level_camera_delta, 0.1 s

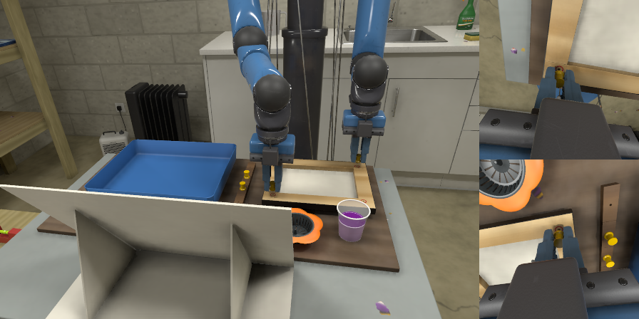R 53 444 654, 0 100 0, -98 0 20, 14. L 287 444 765, 0 100 0, -98 0 20, 14. Base. Camera 1297, -3 49 87, 100 6 0

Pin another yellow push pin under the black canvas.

R501504500500500500486 L500504499500500500487 B500500500
